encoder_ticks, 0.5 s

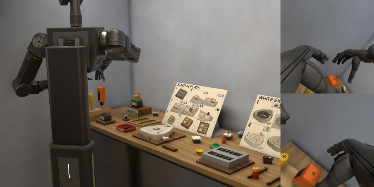R joints 70 9 -79 64 68 -51 2, 607 76 282, 0 0 -100, 61 79 0, 81, tips 13 -10 103, 18 88 105, 3 89 106, -11 79 104, -23 71 92. L joints -3 36 -36 125 -41 -44 145, 481 116 312, 69 -68 -25, -72 -70 -7, 74, tips 12 4 104, 20 -82 106, 5 -82 105, -8 -34 55, -18 -33 50. Torso joints 940. Base. Camera -1761 -751 669, 96 22 -20, 22 -98 -3
2847,2145,1144,2774,2821,1469,2073,81,13,-10,103,18,88,105,3,89,106,-11,79,104,-23,71,92,2013,2457,1638,3473,1586,1552,3699,74,12,4,104,20,-82,106,5,-82,105,-8,-34,55,-18,-33,50,940,0,0,2048

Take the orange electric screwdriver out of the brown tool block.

2826,2137,1136,2751,2814,1494,2062,68,13,-1,104,17,82,105,3,78,105,-10,81,102,-23,81,90,2013,2457,1638,3473,1586,1552,3700,74,12,4,104,20,-82,106,5,-82,105,-8,-34,55,-17,-33,50,940,0,0,2048
